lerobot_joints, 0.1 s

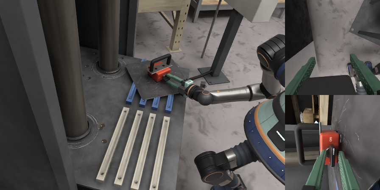R joints -37 9 16 115 -64 -56 6, 254 -547 580, 38 -90 -21, -2 22 -98, 27. L joints 94 54 -80 81 -89 103 -152, 494 346 788, 0 0 -100, 0 -100 0, 80. Torso joints 105. Camera 712 272 1334, -27 -67 -69, -96 28 10
{"right_j1.pos": -36.5, "right_j2.pos": 9.3, "right_j3.pos": 16.1, "right_j4.pos": 115.3, "right_j5.pos": -64.2, "right_j6.pos": -55.7, "right_j7.pos": 5.8, "right_grip.pos": 34, "left_j1.pos": 94.4, "left_j2.pos": 53.7, "left_j3.pos": -80.5, "left_j4.pos": 81.3, "left_j5.pos": -89.3, "left_j6.pos": 103.3, "left_j7.pos": -152.1, "left_grip.pos": 100, "t1.pos": 105.3}

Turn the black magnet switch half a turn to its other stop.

{"right_j1.pos": -37.6, "right_j2.pos": 7.7, "right_j3.pos": 14.9, "right_j4.pos": 117.4, "right_j5.pos": -65.6, "right_j6.pos": -56.6, "right_j7.pos": 5.5, "right_grip.pos": 34, "left_j1.pos": 94.4, "left_j2.pos": 53.7, "left_j3.pos": -80.5, "left_j4.pos": 81.3, "left_j5.pos": -89.3, "left_j6.pos": 103.3, "left_j7.pos": -152.1, "left_grip.pos": 100, "t1.pos": 105.3}
